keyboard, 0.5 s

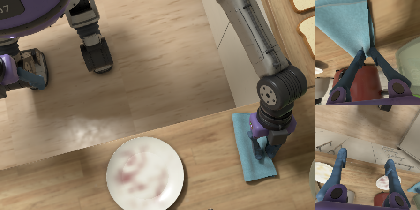R -298 729 199, 0 100 0, 97 0 26, 100. L 251 842 81, 7 87 -49, 99 0 14, 13. Camera 1787, 0 98 22, 100 0 0

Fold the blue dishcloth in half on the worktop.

L> d14 r16 w7 q3 z31
